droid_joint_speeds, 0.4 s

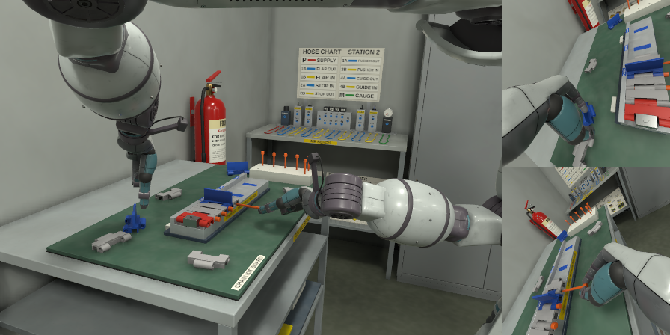R joints 11 10 -53 114 -51 -81 154, 522 71 58, 83 40 -40, 32 -91 -24, 0, tips 21 43 153, 24 71 155, 9 56 78. L joints 100 62 -114 100 71 -35 19, 685 338 109, -5 8 -100, -88 48 8, 21, tips 21 -29 153, 23 -86 155, 8 -54 93. Torso joints 553. Base. Camera -131 793 424, 68 -69 -25, -71 -71 2

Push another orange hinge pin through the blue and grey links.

[0.09, -0.07, 0.03, -0.12, 0.04, 0.03, -0.02, 1.00, 0.000, 0.000, 0.000, 0.000, 0.000, 0.000, 0.000, 0.000, 0.000, -0.16, 0.12, 0.02, -0.14, -0.42, 0.20, 0.71, 0.83, 0.000, 0.000, 0.000, 0.000, 0.000, 0.000, 0.000, 0.000, 0.000, -0.001, 0.000, 0.000, 0.000]
